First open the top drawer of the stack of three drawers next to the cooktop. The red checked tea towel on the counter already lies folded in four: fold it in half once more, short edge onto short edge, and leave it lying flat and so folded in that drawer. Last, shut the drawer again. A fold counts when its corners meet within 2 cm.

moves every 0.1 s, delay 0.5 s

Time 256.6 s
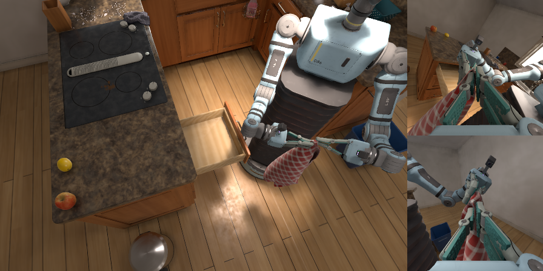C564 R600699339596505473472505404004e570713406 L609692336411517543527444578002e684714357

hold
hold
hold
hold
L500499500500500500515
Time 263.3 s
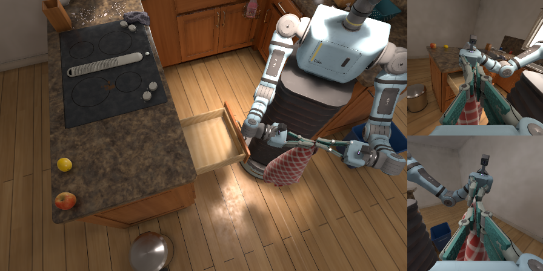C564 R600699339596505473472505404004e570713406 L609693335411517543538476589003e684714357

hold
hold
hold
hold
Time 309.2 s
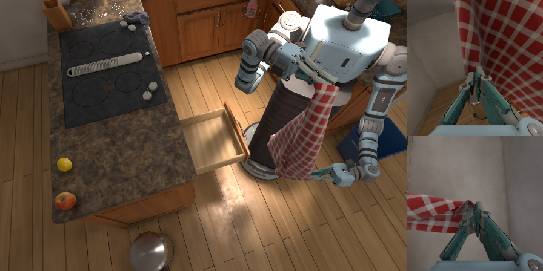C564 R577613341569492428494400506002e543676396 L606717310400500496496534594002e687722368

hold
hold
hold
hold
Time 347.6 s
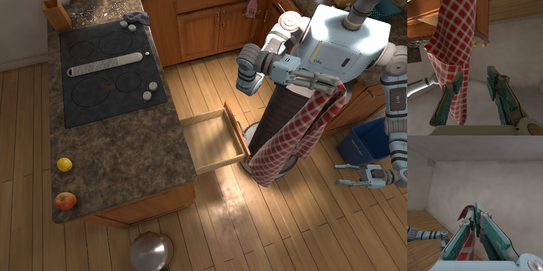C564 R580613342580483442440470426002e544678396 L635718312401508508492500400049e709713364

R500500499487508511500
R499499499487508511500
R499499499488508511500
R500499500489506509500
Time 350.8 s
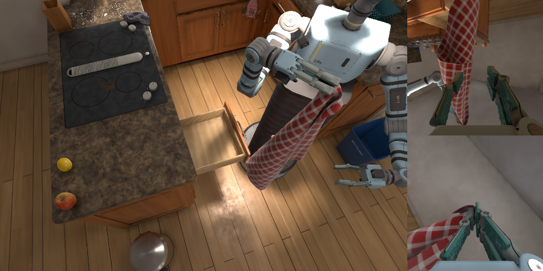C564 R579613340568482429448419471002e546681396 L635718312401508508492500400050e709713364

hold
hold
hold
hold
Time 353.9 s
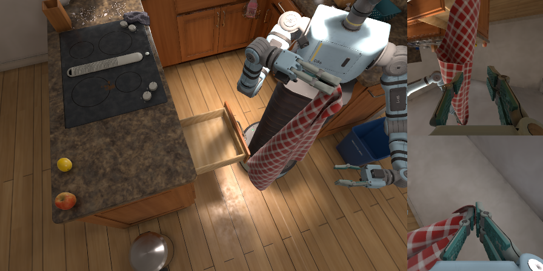C564 R579613340568482429448419471002e546681396 L635718312401508508492500400050e709713364

R500498501e499500496 Le505508498
Re499501496 Le505511498
Re500500495 Le506511497
Re500501495 Le506512497
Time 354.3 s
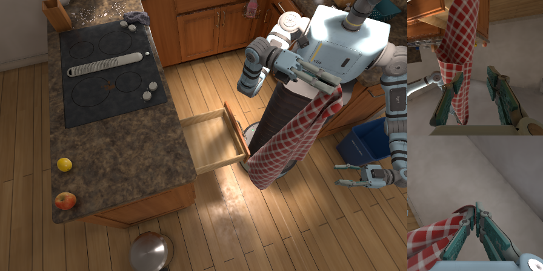C564 R579613340568482429449419471002e546681396 L635718312401509508492500400049e710713364

R500499500e500501496 Le506513496
Re500501496 L500498500e506513496
Re500501496 Le505514495
Re500501497 Le505514495
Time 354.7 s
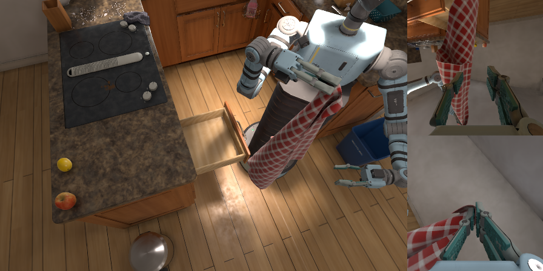C564 R579613340568483428449419471002e545681394 L635718312401509508492500400050e712718363

Re501501498 Le505513495
Re501501498 Le504513495
Re501501499 Le504513495
Re502501499 Le503513495
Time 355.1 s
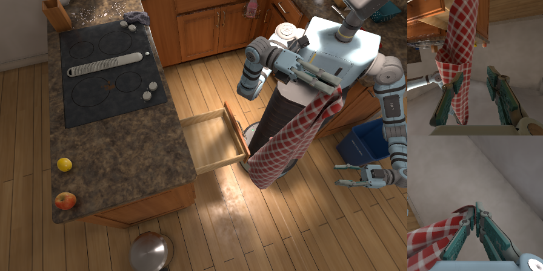C564 R579613340568483428449419471002e545682392 L635718312401509508492500400049e713722362

Re502501500 Le503513495
Re502501500 L500500501e503513494
Re502501501 Le502513494
R500500501e502501501 Le502513494
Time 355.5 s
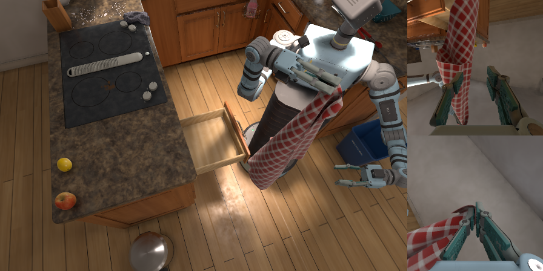C564 R579613340568483429449419471002e546682391 L635718312401509508492500400050e715728360

Re503502502 L500500500e501513494
Re503501502 Le500511494
Re502501502 L500500500e500509496
Re501501502 Le500507497
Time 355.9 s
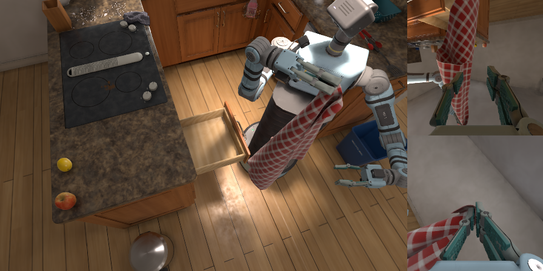C564 R579613340568483429449419471002e547682391 L635717312401509508492500400049e717733357

hold
R500501501e500502501 L500501501e500503499
hold
hold
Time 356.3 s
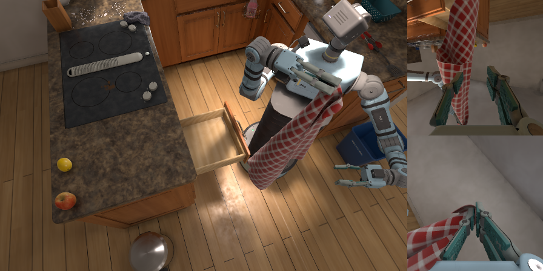C564 R580613340568483428449419471002e548681392 L635718312401509508492500400049e717739354

L500500500
R500500500
hold
hold
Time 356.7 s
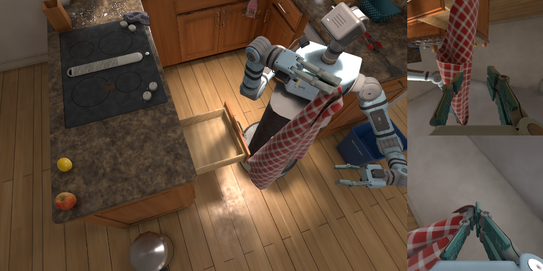C564 R580613340567483428448419471002e548681392 L635718312401509508492500400049e717740354

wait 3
R502499503 L498501501496501504484
R504498505 L497502502492502509500
R506497506 L496503503490502512500
R506497506 L495503503489503513500
R506497506 L495504504488503513500
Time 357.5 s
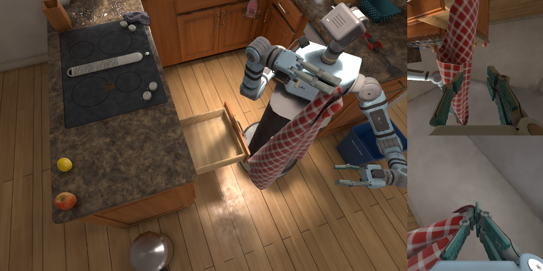C564 R579613340567482428448419471002e548682392 L635718312401508508492500400049e717741354

R505497505 L495504504488503513500
R506497505 L495503503489503513500
R506497505 L496503503489503513500
R506498505 L496503504488503513500
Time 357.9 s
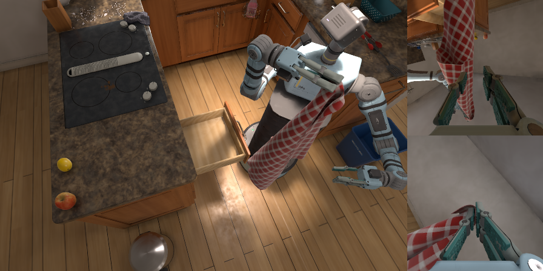C564 R581612342567482428448420471002e549681392 L634719313401496510490487401034e716744355

R506498506 L495503505489503513500
R506497506 L494502505489504514500
R506497506 L494502505488503513500
R505497506 L494501505489502513500
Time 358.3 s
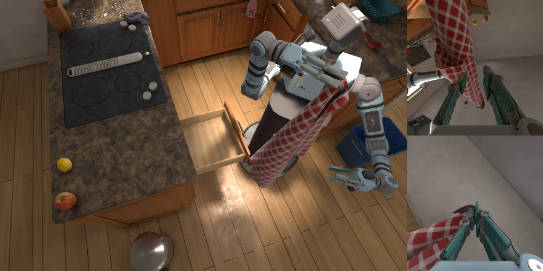C564 R584611344567482428448419471002e549681392 L632720314404479517490468406033e709749357

R505497506 L493501506490501513500
R506498505 L492500506491498514500
R506498505 L491500507493496515500
R506497506 L491500507494495516500
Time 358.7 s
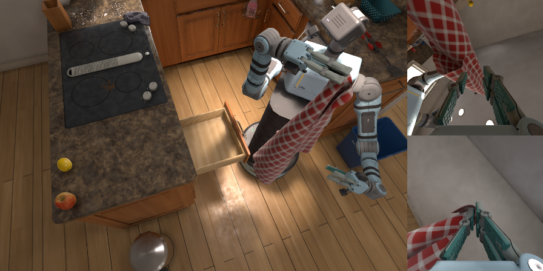C564 R586610346567483428448419471002e550680392 L630721316411463527494451413033e700753356

R506497506 L491500507494495516500
R506497505 L491499508494495516500
R506497505 L490498509494495516500
R506497506 L490497509493495516500
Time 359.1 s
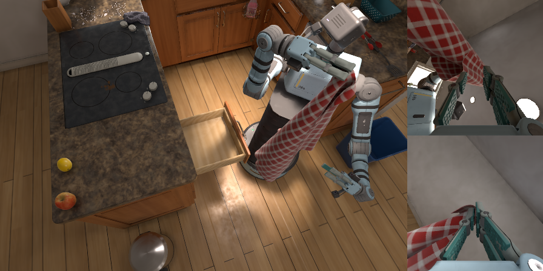C564 R588609348567482428448420471002e551679391 L627722318419450532506439421033e692755356

R506497506 L490498509493495515500
R506497506 L490498509494495515500
R506497506 L490499509494495515500
R506497506 L491499508494496514500
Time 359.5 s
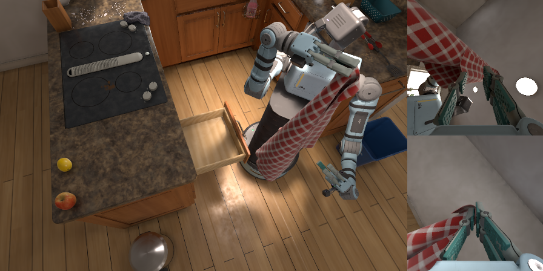C564 R591608351567483428448420471002e552678391 L623721321431435532527436428034e683759359

R505497506 L493499506495497511500
R504498504 L496498504497498506500
hold
hold
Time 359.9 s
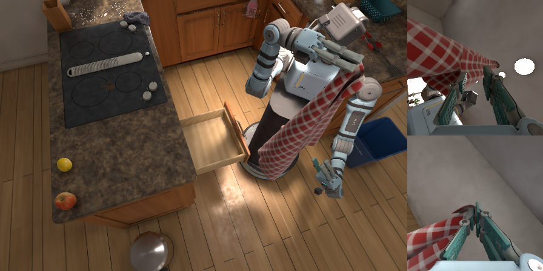C564 R593607353567482428448420471002e553677391 L618721325446423534547439437033e674759361

R500500500
L500501500500500500500
hold
hold
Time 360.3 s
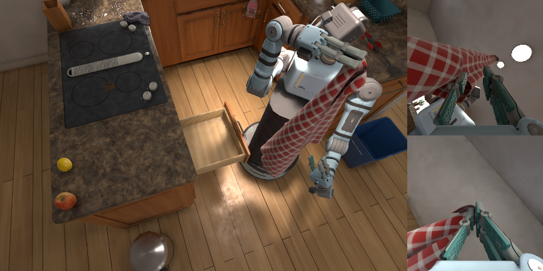C564 R595606355567482428448419471002e554676391 L616720327455418536558442442034e666758360

hold
hold
hold
hold
